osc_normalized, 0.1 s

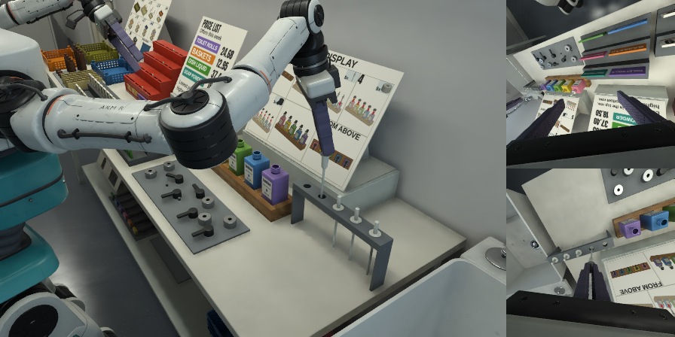R 475 -538 1063, 19 -18 -97, 69 72 1, 7. L 540 174 1090, 21 -60 -77, 41 77 -48, 128. Base. Camera -178 -895 1445, 66 55 -51, 64 -77 0

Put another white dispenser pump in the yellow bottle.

[0.015, 0.049, 0.067, 0.000, 0.000, 0.000, 1.00, 0.000, 0.000, 0.000, 0.000, 0.000, 0.000, -1.00, 0.000, 0.000, 0.000]
